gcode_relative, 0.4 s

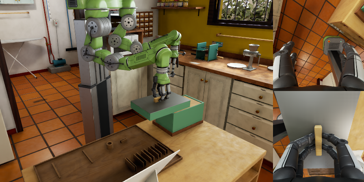R 476 -227 247, 0 -1 -100, 85 -53 0, 11, tips 18 -13 146, 18 14 146, -18 13 146, -18 -14 146. L 395 354 256, 0 0 -100, 0 -100 0, 126, tips 18 74 147, 18 -74 147, -18 -74 147, -18 74 147. Base. Camera 787 -1255 725, -38 85 -38, 92 40 -1

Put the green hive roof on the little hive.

T1 G91 G1 X24.8 Y54.6 Z1.4 A0.0 B0.0 C0.0 S0.6
T2 G91 G1 X0.1 Y0.3 Z-0.1
